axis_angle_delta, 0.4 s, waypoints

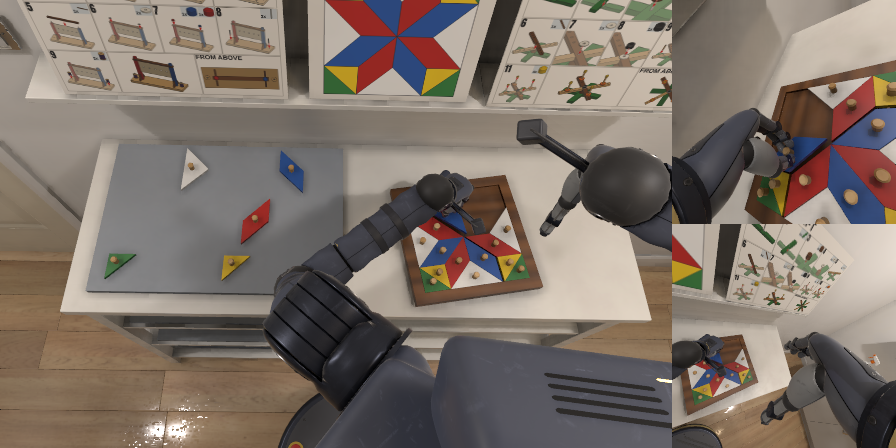R 433 86 465, 0 0 -100, 100 0 0, 96, tips 15 -12 123, 21 106 124, 4 106 125, -13 107 122, -28 104 102. L 544 244 52, 0 0 -100, -100 6 0, 7, tips 15 -34 125, 24 -55 125, 7 -56 126, -10 -41 63, -21 -39 57. Base. Camera -24 141 1057, 33 25 -91, 65 -76 3

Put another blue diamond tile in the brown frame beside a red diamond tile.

left position: 0.1 -0.1 -0.2; gripper: 0.0; thumb: 0.1 -0.4 -0.1; index: 0.0 0.1 0.1; middle: 0.0 0.3 -0.2; ring: 0.0 0.0 0.0; little: 0.0 0.0 0.0
base: 0.0 0.0 0.0
